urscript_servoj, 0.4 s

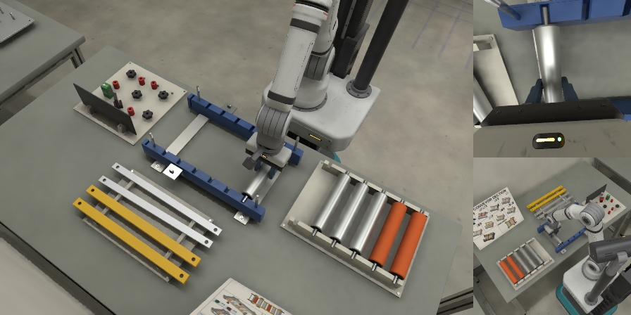R joints -10 12 129 0 39 9, 439 67 881, 0 0 -100, 2 -100 0, 37. Torso joints 416. Base. Camera 910 269 1722, -46 -29 -84, -56 83 2
servoj([-0.1754, 0.2149, 2.2478, -0.0016, 0.6778, 0.1536])
rq_move(169)
set_torso([0.416])
set_base([0.000, 0.000, 0.0000])

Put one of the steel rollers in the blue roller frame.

servoj([-0.1751, 0.2343, 2.2533, -0.0016, 0.6529, 0.1532])
rq_move(191)
set_base([0.000, 0.000, 0.0004])
